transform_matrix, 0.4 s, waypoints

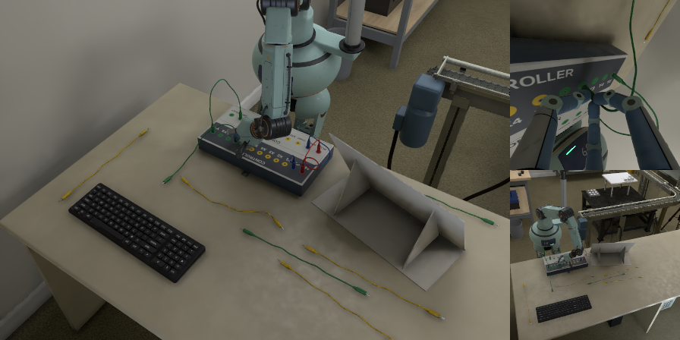R 379 37 94, -24 -72 -65, -19 -62 76, 4, tips 0 -16 146, 8 2 142, -6 2 142. Base. Camera 1336 759 1147, -58 -39 -71, -56 83 0
matrix: 0.952 -0.195 -0.235 0.379 -0.305 -0.619 -0.723 0.037 -0.005 0.761 -0.649 0.094; gripper: 0.004; thumb: 0.000 -0.016 0.146; index: 0.008 0.002 0.142; middle: -0.006 0.002 0.142
base: 0.000 0.000 0.000

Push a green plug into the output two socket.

matrix: 0.952 -0.195 -0.235 0.380 -0.305 -0.623 -0.720 0.038 -0.006 0.758 -0.653 0.083; gripper: 0.008; thumb: 0.000 -0.016 0.147; index: -0.008 -0.005 0.131; middle: 0.009 -0.004 0.131
base: 0.000 0.000 0.001
